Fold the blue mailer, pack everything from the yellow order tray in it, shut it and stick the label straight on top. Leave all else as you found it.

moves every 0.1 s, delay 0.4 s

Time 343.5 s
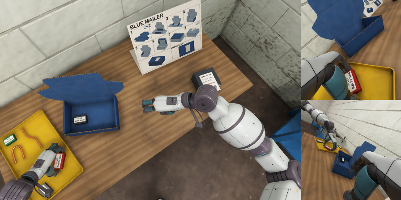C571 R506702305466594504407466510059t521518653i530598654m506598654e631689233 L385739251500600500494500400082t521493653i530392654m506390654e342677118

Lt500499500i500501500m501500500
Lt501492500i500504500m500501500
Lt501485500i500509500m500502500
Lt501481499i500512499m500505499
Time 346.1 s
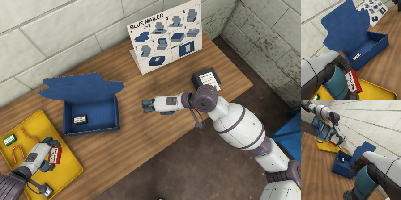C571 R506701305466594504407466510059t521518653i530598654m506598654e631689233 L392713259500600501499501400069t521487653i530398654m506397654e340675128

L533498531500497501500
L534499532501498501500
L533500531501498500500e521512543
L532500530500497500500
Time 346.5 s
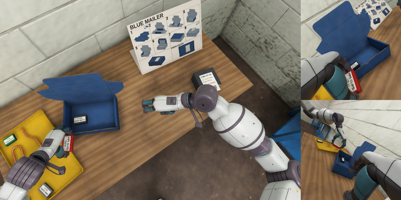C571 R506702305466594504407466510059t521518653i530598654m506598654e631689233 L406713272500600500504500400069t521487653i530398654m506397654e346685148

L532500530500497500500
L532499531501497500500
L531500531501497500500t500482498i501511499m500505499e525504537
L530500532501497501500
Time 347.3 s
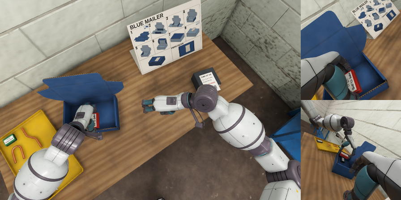C571 R506701305466594504407466510059t521518653i530598654m506598654e631689233 L434713299500600500512500401069t521487653i530398654m506397654e367695185

L505532505e506511494
L500534500
L499531500
L499527499
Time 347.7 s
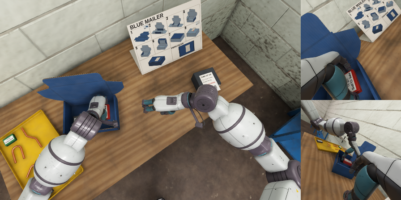C571 R506702305466594504407466510059t521518653i530598654m506598654e631689233 L444719310500600499514499401069t520487653i531398654m506397654e378697197

L500521499
L500517499
L499513500
L499506500501500500500e498500498
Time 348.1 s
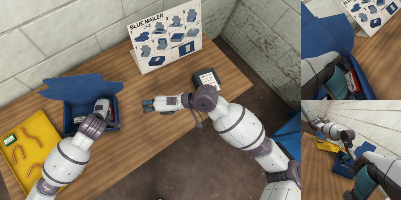C571 R506702305466594504407466510059t521518653i530598654m506598654e631689233 L445732310500600499514499401069t520487653i531398654m506397654e380702195

hold
Lt502483499
hold
Lt501487500i500509500m500504500
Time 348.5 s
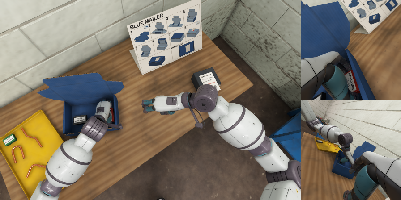C571 R506702305466594504407466510059t521518653i530598654m506598654e631689233 L445739310500600500514500401069t520487653i531398654m506397654e381705192

Lt500496500i500503500m500501500
Lt499500500i500499500m500499500
Lt500501500
Li500499500m500499500
Lt500501500i500499500m500499500
Lt500503500i500497500m500497500
Lt500506500i500493500m500494500
Lt501505500i499495500m500495500
Lt501503500m500498500
Lt501500500
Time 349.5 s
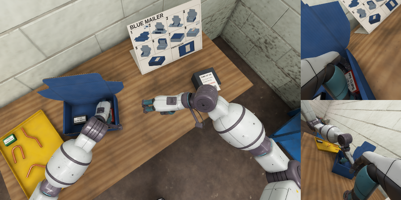C571 R506702305466594504407466510059t521518653i530598654m506598654e631689233 L444739310500600500514500401074t520489653i531395655m506395654e381704192

L501499500
L501496500
L501486500
L500475500
L500465500
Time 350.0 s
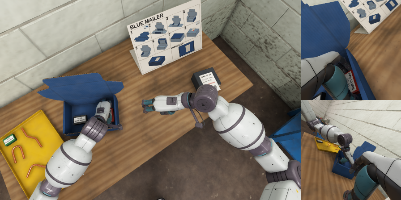C571 R506702305466594504407466510059t521518653i530598654m506598654e631689233 L444739310500600500514500401084t521494653i530390655m506390654e381704192

L499460499e493484511
L491462496499502500500
L479468492499504500500t500498500i500502500m500502500
L468481489500506500500m500501500
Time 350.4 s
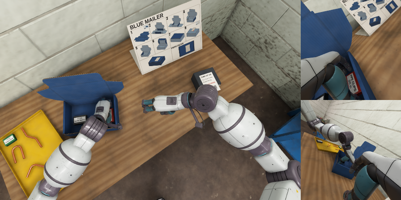C571 R506702305466594504407466510059t521518653i530598654m506598654e631689233 L445733310500600501514501401083t521494653i530390655m506390654e380703193

L461492489500507499500t500494500i500504500m500502500
L457499489499508499500t500498500m500503500
L456500490500508500500t500496500i500505500m500505500e472487472
L456500490500507500500t500496500i500505500m500505500
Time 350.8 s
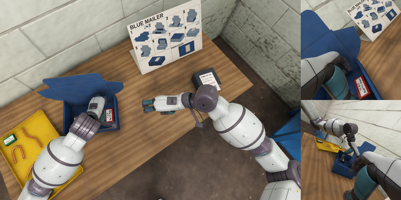C571 R506702305466594504407465510059t521518653i530598654m506598654e631689233 L441718308499600500512500401083t521493653i530390655m506390654e375696195

L456499489500507500500t500494500i500505500m500506500
L456499489500508499500t500496500i500505500m500505500
L456499490500508499500t500495500i500505500m500506500
L457499491499508500500t500493500i500505500m500505500
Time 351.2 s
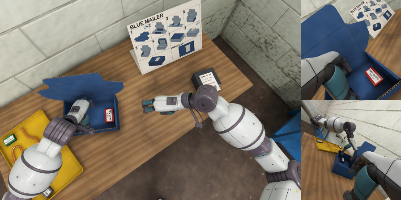C571 R506702305466594504407465510059t521518653i530598654m506598654e631689233 L423715304499600501500501400075t522490653i530395655m506394654e363692184

L458499490499507500500t500495500i500506500m500506500
L457499490500507500500t500494500i500505500m500505500
L457499490500508500500i500505500m500505500
L461500486500511500500i500505500m500505500e486486480
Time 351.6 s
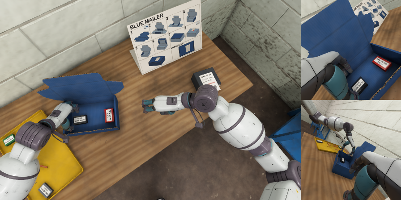C571 R506701305466594504407465510059t521518653i530598654m506598654e631689233 L404715299500600501488501401063t522484653i530401655m506401654e354687172

L465502482500514499500t500496500i500505500m500505500
L467503480500515499500t500496500i500505500m500505500
L468502479500516500500t500496500i500505500m500505500
L469502479499516500500t500496500i500504500m500504500
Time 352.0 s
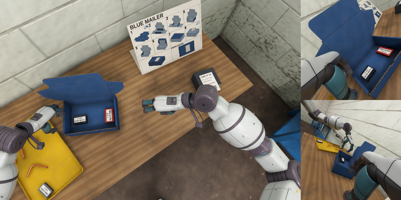C571 R506702305466594504407465510059t521518653i530598654m506598654e631689233 L386714295499600500477500403050t522477653i530407655m506407654e348682163

L470502479499517500500t499496500i500504500m500504500
L470502479499517500500t499495500
L470503479499516500500t500495500i500503500m500503500
L470504478499516500500t500498500i500501500m500501500
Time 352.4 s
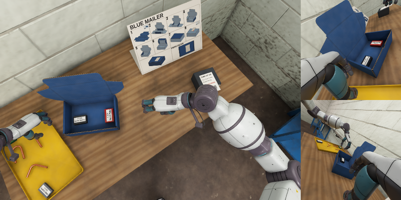C571 R506701305466594504407466510059t521518653i530598654m506598654e631689233 L371715287500600501456501410040t522473653i530413655m506413654e343677154

L470504478499517500500t501495499i500504500m500502500
L471503479499517500500t500499500i500501500e498492500
L470504481499516500500m500501500
L470510482499513500500t500496499i500502499m500502499
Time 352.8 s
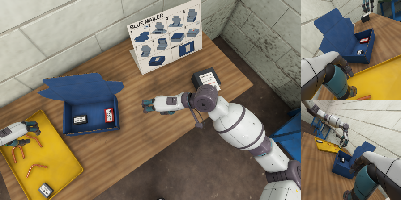C571 R506702305466594504407466510059t521518653i530598654m506598654e631689233 L356716277500600501433501426029t521468653i530418655m506418654e341674148

L473521483498510500500t500499500i500501500m500501500
L477527488498507501500t500498500
L484529492499504501500t500494499i500504500m500502500
L492520496t499500500i501500500m500501500
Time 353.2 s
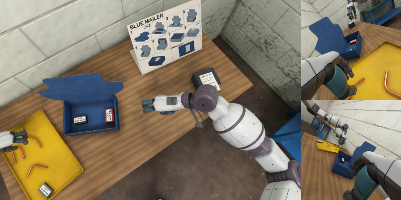C571 R506701305466594504407466510059t521518653i530598654m506598654e631688233 L345717269500600502418501443026t522466653i530420655m506419654e340672148

Lt500497500i500502500m500501500
Lt500502500i500498500m500499500
Lt500501500
L500502500
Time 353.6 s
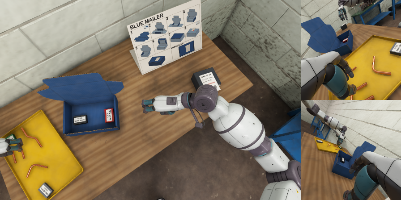C571 R506702305466594504407466510059t521518653i530598654m506598654e631689233 L334729263501600501412501452019t522461653i530423654m506421654e341674148

L500511500
L500520500
L500522499
L500518499e501503501
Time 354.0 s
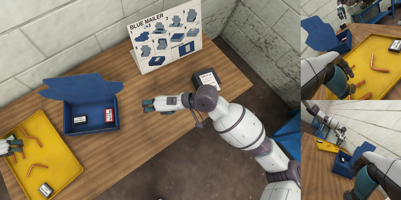C571 R506702305466594504407466510059t521518653i530598654m506598654e631689233 L334729263500600501412500452021t521462653i530422654m506421654e341674149

L500512499
L500508499500500500500
hold
Lt500499500i500501500
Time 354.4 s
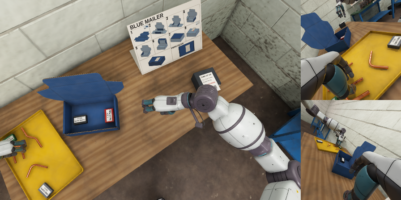C571 R506702305466594504407466510059t521518653i530598654m506598654e631689233 L334737263500600500412500452022t521463653i530421654m506420654e342677149

L500504500t501495499i500503499m500501499
Lt501492498i500504499m500502499
Lt501491498i500505499m500503499
Lt501492498i500504499
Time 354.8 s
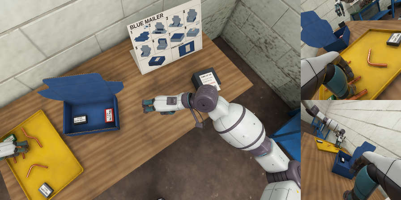C571 R506701305466594504407466510059t521518653i530598654m506598654e631689233 L334739263500600500412500452022t521463653i530421654m506420654e343677149

Lt501495499
Lt500497499i500502499m500501500
Lt500498500i500502500m500501500
Lt500498500i500502500m500501500
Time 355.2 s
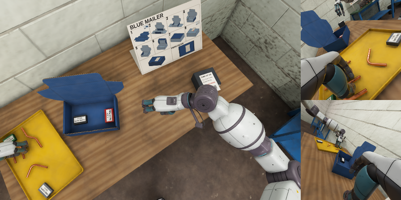C571 R506702305466594504407466510059t521518653i530598654m506598654e631689233 L334739263500600500412500452013t522457651i530425653m506422653e343677149

Lt500499500m500501500
Lt500503501i500499501m500500501
hold
hold
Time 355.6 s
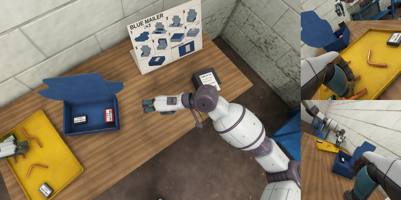C571 R506702305466594504407466510059t521518653i530598654m506598654e631689233 L334739263500600500412500452006t522452650i530427653m506424653e343677149

L499499500t500501501i500500501m500501500
L500495499t500499500i500501500
L500491500t500497500m500502500
L500489500t500496499i500503499m500502500
L501487500t499505502i500498501m500500501
L501486500t499503502i500501502m500502501
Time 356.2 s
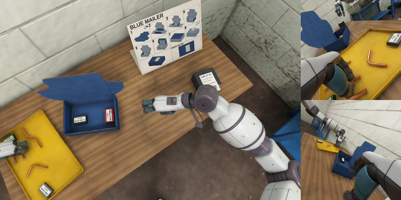C571 R506702305466594504407466510059t521518653i530598654m506598654e631689233 L334739263500600500412500452008t522455652i530427654m506425654e343677149

L500491500t499501502m500504501
L500497500t500497500i500504500m500505500
Lt500495500i500507500m500506500
Lt500495500m500506500
